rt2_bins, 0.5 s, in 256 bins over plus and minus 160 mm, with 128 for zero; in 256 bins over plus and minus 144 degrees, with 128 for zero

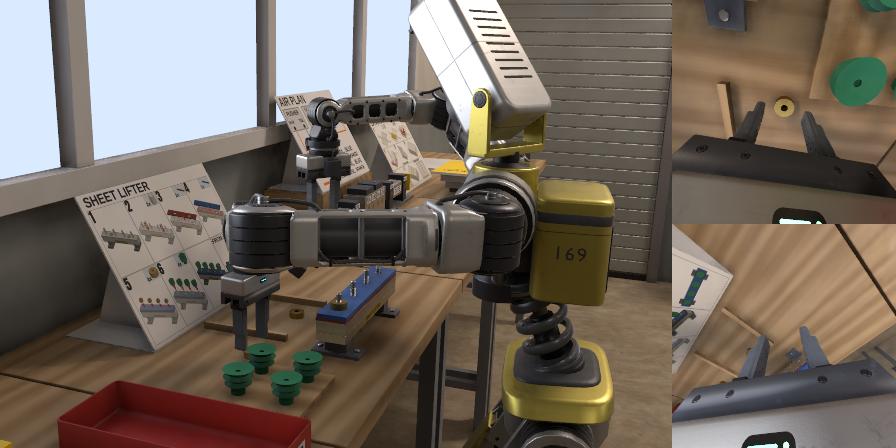R 430 -300 181, 0 0 -100, -65 -76 0, 43. L 442 90 36, 0 0 -100, 22 98 0, 52. Base. Camera -4 1193 526, 25 -94 -24, -96 -27 2

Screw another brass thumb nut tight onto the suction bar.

0 128 128 128 128 128 128 155 128 128 120 128 128 128 135 128 128 128
